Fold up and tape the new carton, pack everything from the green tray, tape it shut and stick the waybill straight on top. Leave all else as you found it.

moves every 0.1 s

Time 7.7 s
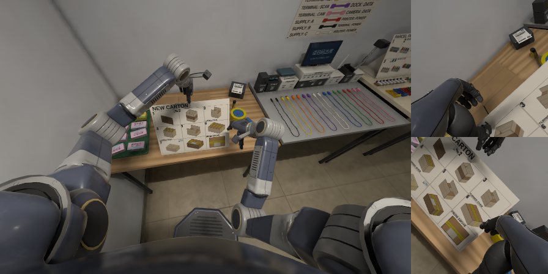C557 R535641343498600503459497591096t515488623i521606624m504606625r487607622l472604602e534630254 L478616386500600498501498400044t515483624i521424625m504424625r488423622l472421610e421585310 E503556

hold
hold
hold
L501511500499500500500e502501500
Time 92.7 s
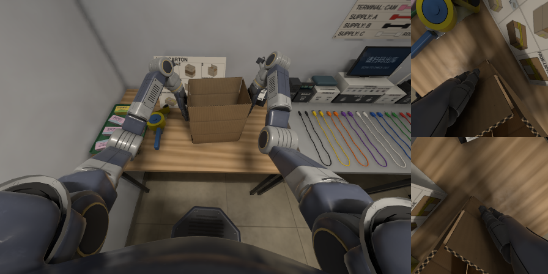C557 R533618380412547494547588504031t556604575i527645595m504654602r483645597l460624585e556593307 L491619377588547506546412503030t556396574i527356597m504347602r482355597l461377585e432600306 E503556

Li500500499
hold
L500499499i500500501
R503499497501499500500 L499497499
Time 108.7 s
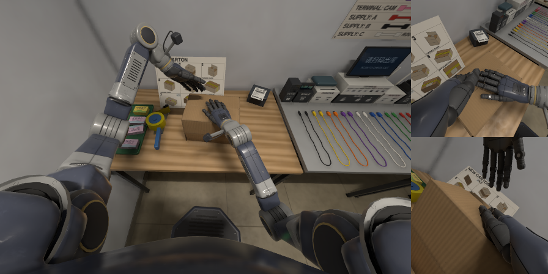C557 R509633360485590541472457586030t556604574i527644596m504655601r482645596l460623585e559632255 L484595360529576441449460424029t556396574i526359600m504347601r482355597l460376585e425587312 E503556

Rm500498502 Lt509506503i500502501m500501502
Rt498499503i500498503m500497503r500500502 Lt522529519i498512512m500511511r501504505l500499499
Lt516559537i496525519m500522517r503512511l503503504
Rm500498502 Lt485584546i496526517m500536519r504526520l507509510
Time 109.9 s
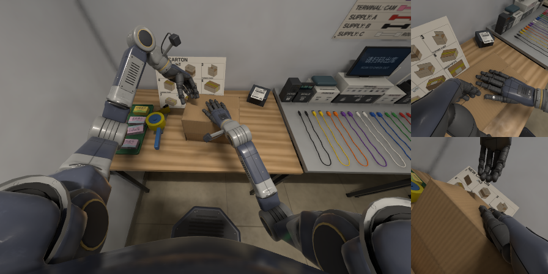C557 R509633360486590541472457586030t556604574i527644597m505654601r482646597l460623585e559632255 L482596361534578447456463418081t515501625i521407626m504403625r488403621l472402606e423590309 E503556

Ri500497503r501499500 L480511508509477501500t500490500i500507499m500512500r500512500l500506503
Rr501499500 L477513508509475501500t500499500i500500499m500501500r500506500l500506503
Ri500498502m500496504r501498500 L476515507509475500500t500485500i500509500m500504500r500506500l500509502
Ri500499501r500499499 L476516505509475500500t500497500i500504500m500505500r500503500l500502501
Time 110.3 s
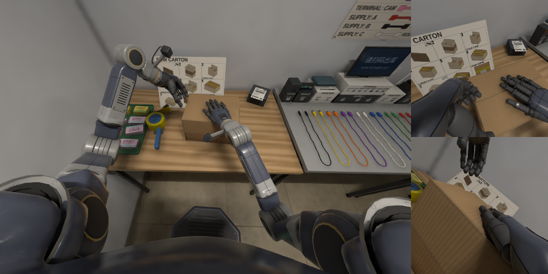C557 R509633360486590541472457586029t555604574i527643597m504654602r483645598l460623585e559632255 L473602366548584474490475404067t515493625i521411625m504410626r488413622l473411609e416600299 E503556

Ri500498502r500499499 L476518504509474500500t500498499i500505500m500505500r500503500l500503500
Rr500498500 L477519503508475500500t500501499m500501500
L477521501508475500500t501484498i500509499m500503499
Rr500499500 L477524500508475500500t499500500i500501500m500502500e506527467
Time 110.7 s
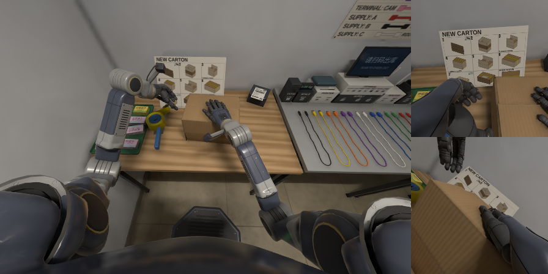C556 R509633360485590541472457586029t555604574i527643597m504653602r483644596l460623585e559632256 L462611369552585505528488405055t515486624i521418625m504415625r488416622l473414609e416613285 E503556

Rm501497504 L478527500507475500500t500504500e510526466
Rr500499501 L479528499507475500500
L480527497507474501500t500504500i500498500
L481526495507474501500
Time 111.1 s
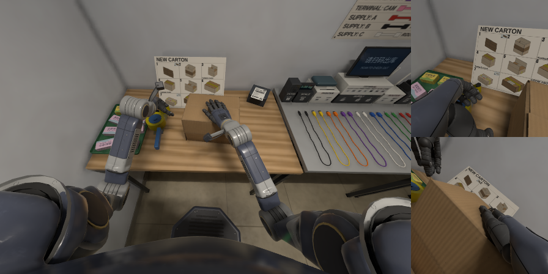C556 R509633360485590541472457586030t555604574i527643597m504654602r483644596l460623585e559632256 L452623369545583533562498422057t515489624i521417625m504417625r488416622l473414609e423625270 E503556

Rm500497503r499500502 L481524494508475501500
L482523494508475502500
Rr499499502 L483521493509474502500
Rm500496504r500499502 L484520492510475502500
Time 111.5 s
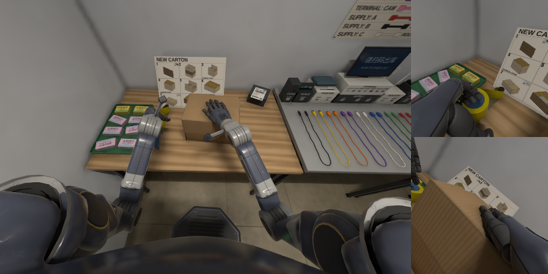C556 R509633360485590541472457586029t555604574i527643597m504654602r482645597l460623585e559632256 L443632368526577558587507452058t515490624i521417625m504417625r488416622l473414609e435631257 E503556

Rr500498503 L483521491510475503500
L484524490511475503500
Rr500499502 L485528490512476502500
L488527491511480502500
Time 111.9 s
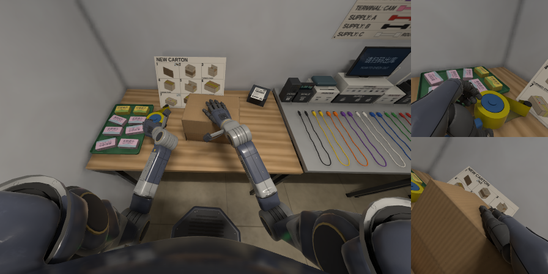C556 R509633360486590541472457586029t555604574i527643597m504653602r482645598l460623585e559632256 L435643364499567574598515488058t515490624i521417625m504417625r488416622l473414609e441633250 E503556

L490523492508485502500
Rt499499502r500499501 L495513495505492501500
Ri501498502 L498504498502497500500
Rr500500501 L500500499
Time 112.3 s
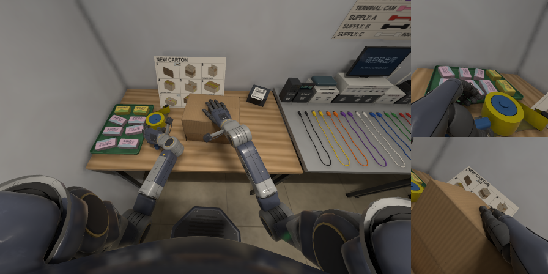C556 R509633360486590541472457586029t555604574i527643597m504653602r482645597l460623585e559632256 L432649362486560579598517504058t515490624i521417625m504417625r488416622l473414609e442633249 E503556

Rt498500502
hold
Rt498499502i500498502r500500499
Rt499499501 L500503500
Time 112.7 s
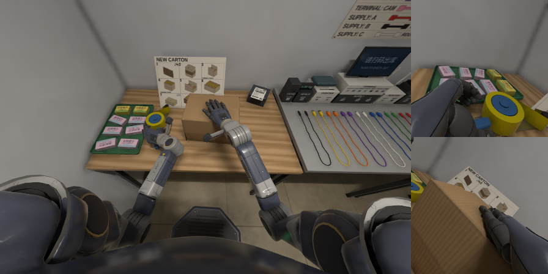C556 R509633360485590541472457586029t555604574i527643597m504653602r482645597l460623585e559632256 L432649362487560579598517504058t515490624i521417625m504417625r488416622l473414609e442633249 E503556

Rm501497504r500499500 L500511500499501500500
Rt498499502r500499501 L499518501
Rt499499502 L499520502500501500500
Rt497500502r500500501 L499517502
